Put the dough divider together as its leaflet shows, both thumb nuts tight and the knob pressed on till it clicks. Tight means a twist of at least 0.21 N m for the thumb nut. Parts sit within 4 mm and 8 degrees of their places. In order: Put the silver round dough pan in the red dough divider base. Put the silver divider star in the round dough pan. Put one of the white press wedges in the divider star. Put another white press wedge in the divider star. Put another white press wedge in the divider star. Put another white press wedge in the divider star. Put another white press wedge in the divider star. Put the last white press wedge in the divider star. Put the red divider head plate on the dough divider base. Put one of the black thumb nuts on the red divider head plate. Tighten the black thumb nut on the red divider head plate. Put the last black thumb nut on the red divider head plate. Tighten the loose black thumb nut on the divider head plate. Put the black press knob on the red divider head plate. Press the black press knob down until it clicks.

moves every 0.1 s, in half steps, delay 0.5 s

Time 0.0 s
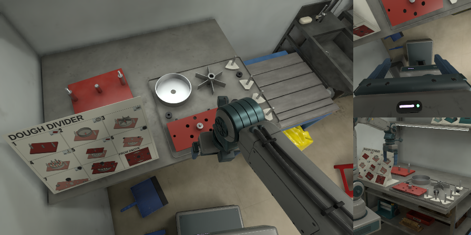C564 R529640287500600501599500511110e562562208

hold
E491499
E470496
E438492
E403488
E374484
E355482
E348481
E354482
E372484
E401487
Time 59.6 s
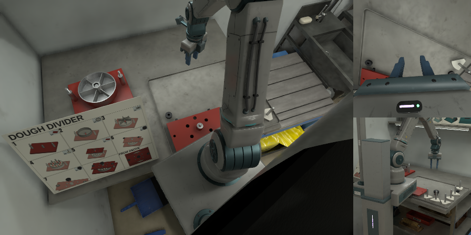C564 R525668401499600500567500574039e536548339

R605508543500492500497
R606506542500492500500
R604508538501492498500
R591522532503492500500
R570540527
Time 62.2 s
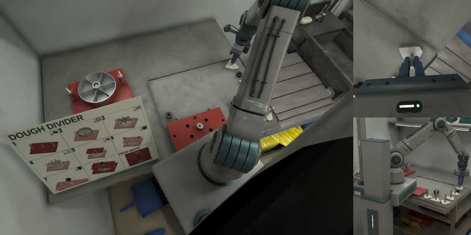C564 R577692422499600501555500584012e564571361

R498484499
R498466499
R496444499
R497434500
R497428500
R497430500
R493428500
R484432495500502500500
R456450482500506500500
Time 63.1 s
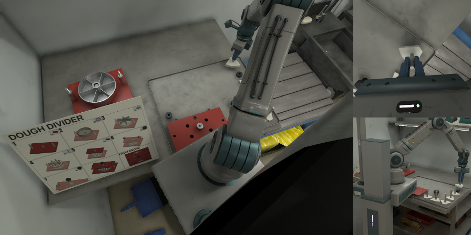C564 R577683422499600501555500584012e563566357

R425474470498508499500
R404488461498508499500
R398492459500508500500
R398492456500508500500
R399490455499508502500
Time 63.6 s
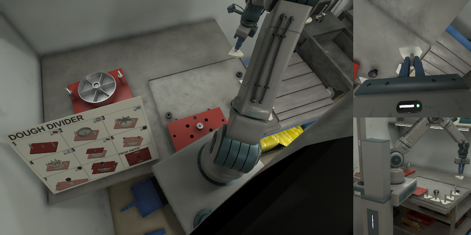C564 R574667421499600501556500583012e560559351

R401490456499508502500
R401492456500508500500
R403492460500508500500
R403492466500508500500
R402492467499510502500
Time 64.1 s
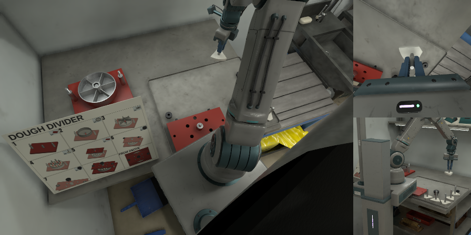C564 R548664410500600501562500578012e546550342

R399492465499510502500
R399490465500508500500
R401490466500508500500
R396492465500508500500
R391492462500508500500
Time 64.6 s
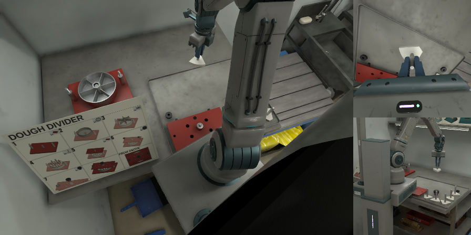C564 R525662401500600501567499574012e538546336

R390494463500508500500
R393496466499510502500
R397500468499510502500
R398498466499510502500
R396498465500510500500
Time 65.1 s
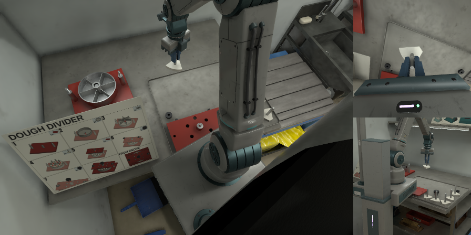C564 R499660393500600501573499568012e528544332

R395498467500512500500
R397498471500512500500
R398496476502512501500
R398498476502510501500
R395502474499512502500
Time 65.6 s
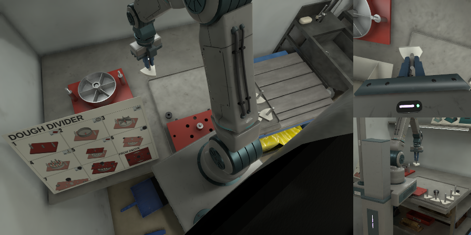C564 R472659384500600500578500562012e516546330

R396504472499512502500
R396504475500512500500
R395502477502510501500
R394504476500512500500
R396502475500512500500
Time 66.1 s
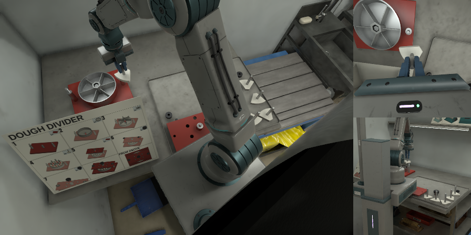C564 R443659376500600501585500553012e500553330

R405504474500510500500
R428518479500508503500
R454538488
R480544497
R494542501
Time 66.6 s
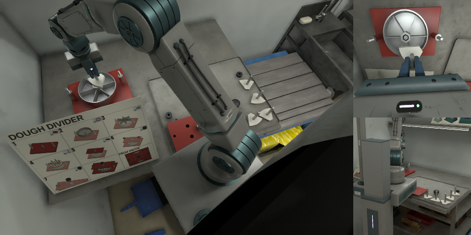C564 R416660370501600500590499543012e484564329

R500534500
R502526501
R502520501
R500514500
R500508500
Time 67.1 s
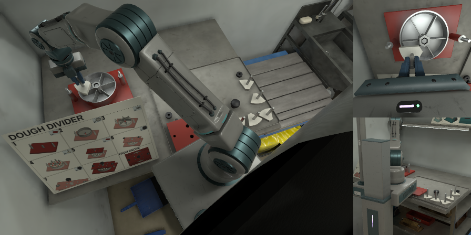C564 R405668367500600500592500540012e476573329

hold
hold
hold
hold
R501502498500502500500
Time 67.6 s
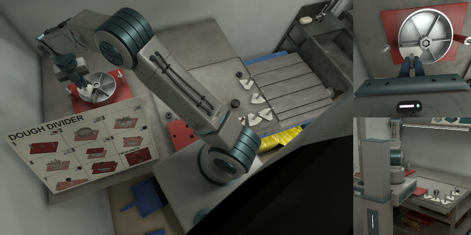C564 R405673368500600500592500540012e475575330

R501506498
R501512498
R501514498
R501516498
R498514499
R498516499
R500516500
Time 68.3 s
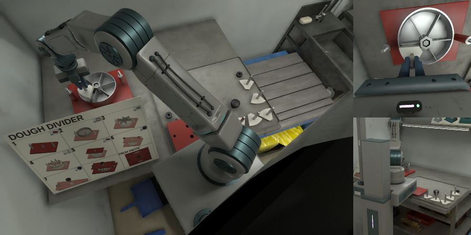C564 R405674367500600500592500539012e474575330

R501516498
R502514501
R502516501
R502518501
R502520501
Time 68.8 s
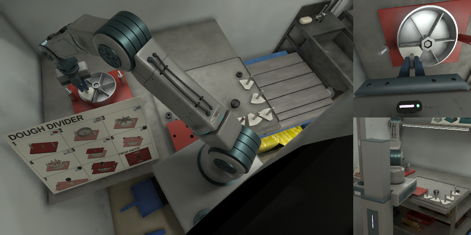C564 R405679367500600500592500539012e473577331

R500520500
R501520498
R501516498
R500512500
R500508500
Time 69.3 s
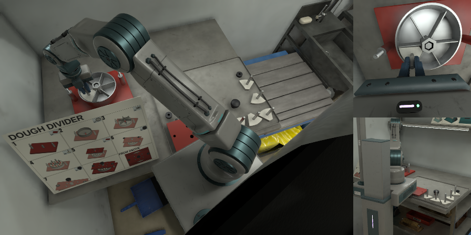C564 R405683367500600500592500539012e472579331

R499506502
hold
hold
R500502500500500500515
hold
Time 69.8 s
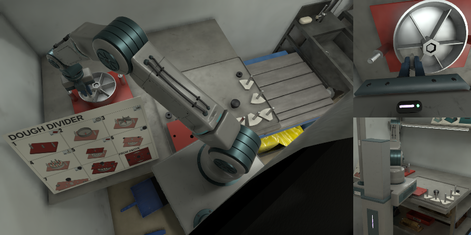C564 R405687367500600501592500539012e471581332

hold
hold
hold
R500480500
R498460499
